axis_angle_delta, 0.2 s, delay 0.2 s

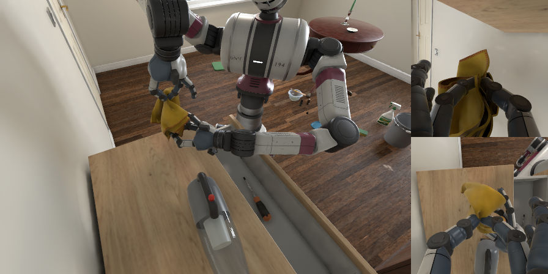R 512 -221 465, -15 -22 -96, -73 69 -4, 0, tips 0 -9 145, 23 78 145, 0 8 147, -23 77 145. L 521 -207 322, -3 -99 -17, 100 -2 -8, 0, tips 0 9 145, 23 -77 145, 0 -7 148, -23 -78 145. Camera 962 45 826, -65 -21 -73, -31 95 0

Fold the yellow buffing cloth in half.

right position: 1.5 3.4 -1.4; rotation: 0.09 0.10 0.99 12.4; thumb: 0.0 2.7 -1.7; index: 0.0 0.0 0.0; middle: 0.0 -4.1 -3.1; ring: 0.0 0.0 0.0
left position: -2.8 4.8 -0.1; rotation: 0.00 0.94 0.35 14.0; thumb: 0.0 -2.8 -1.8; index: 0.0 -0.1 0.0; middle: 0.0 4.3 -3.3; ring: 0.0 0.0 0.0
